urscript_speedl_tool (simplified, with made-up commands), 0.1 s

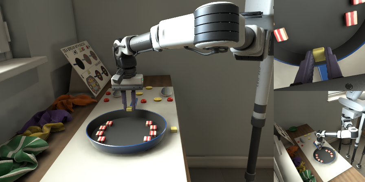R -47 319 776, 0 100 0, -99 0 10, 21. Base. Camera 391, -2 31 95, 100 6 0

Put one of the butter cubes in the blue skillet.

speedl(in_tool([0.000, 0.005, 0.110, 0.00, 0.00, 0.00]), a=5)
rq_move(212)
set_base([0.000, 0.000, 0.00])
